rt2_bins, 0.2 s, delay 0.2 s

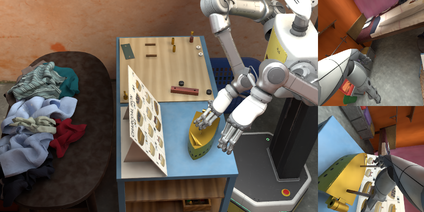R 457 201 141, 57 -32 -76, 49 87 0, 104, tips 7 -26 126, 25 134 120, 7 130 124, -11 131 120. L 460 603 466, 0 0 -100, -77 -64 0, 104, tips 9 10 133, 25 -112 135, 7 -113 135, -11 -113 131. Base. Camera 797 1433 1446, -8 -70 -71, -100 8 3

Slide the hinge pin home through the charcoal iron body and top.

0 128 128 151 128 128 128 0 128 128 128 128 127 129 128 128 128 128 128 128 128 128 128 128 128 128 0 128 128 128 128 128 128 128 128 128 128 128 128 128 128 128
